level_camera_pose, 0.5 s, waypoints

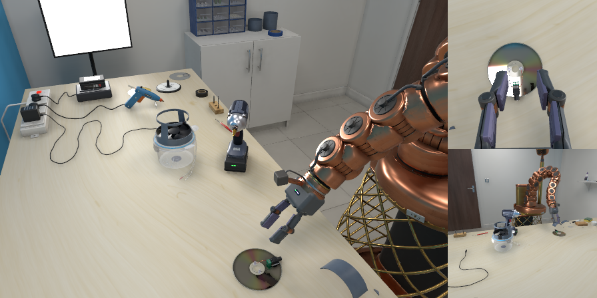R 116 570 523, -60 77 -20, -32 0 95, 37. Camera 674, 0 55 83, 100 -1 0
R529642381440577480468500595037

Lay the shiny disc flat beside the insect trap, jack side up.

R531647376441577476462500593037
